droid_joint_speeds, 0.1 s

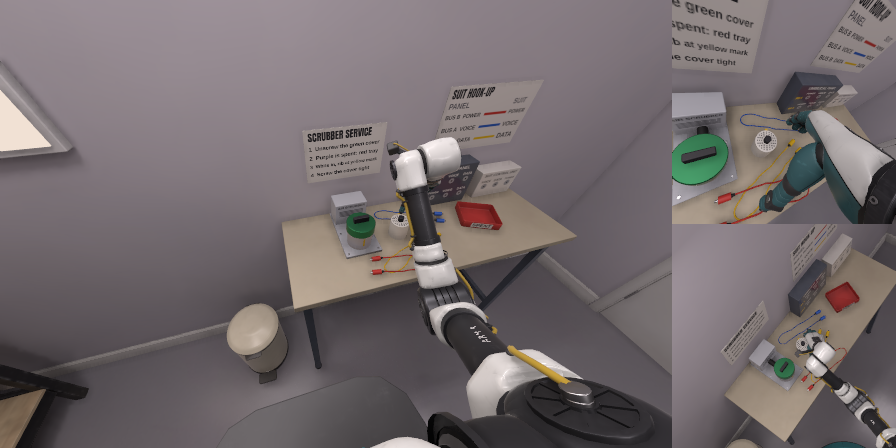R joints 37 21 102 3 -105 42, 543 -384 240, 11 15 -98, 72 -70 -3, 96, tips 15 -18 120, 21 112 121, 4 112 122, -13 113 118, -27 106 101. Torso joints 402. Base. Camera 77 -27 659, 69 -19 -69, -27 -96 0

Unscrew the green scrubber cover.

[0.37, -0.74, -0.92, -1.16, 0.00, 0.58, 0.00, 0.000, 0.000, 0.000, 0.000, 0.000, 0.000, 0.000, 0.000, 0.000, 0.000, 0.000, 0.000, 0.009, -0.015, 0.007, 0.000, 0.000, 0.000, 0.00]
